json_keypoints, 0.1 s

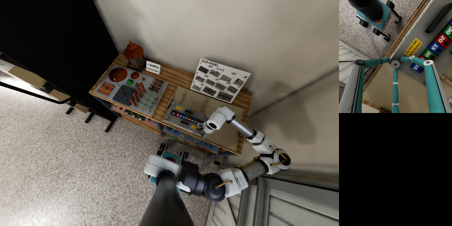R 366 -162 88, 0 0 -100, 100 6 0, 38, tips 0 -25 200, 22 12 199, -22 13 200. Base. Camera 90 12 988, 35 14 -93, 36 -93 -1
{"arm": {"points": [365.4, -161.2, 207.9, 337.1, -163.4, 87.7, 394.7, -160.2, 88.0], "thumb": [0.0, -25.4, 199.5], "index": [21.9, 12.4, 199.3], "middle": [-21.8, 12.6, 199.8]}, "base": [0.0, 0.0, 0.000]}

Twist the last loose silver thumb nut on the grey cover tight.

{"arm": {"points": [365.4, -161.2, 207.8, 337.3, -163.9, 87.7, 394.3, -159.7, 87.9], "thumb": [0.0, -25.3, 199.5], "index": [21.4, 12.6, 199.2], "middle": [-21.7, 12.5, 199.9]}, "base": [0.0, 0.1, 0.000]}
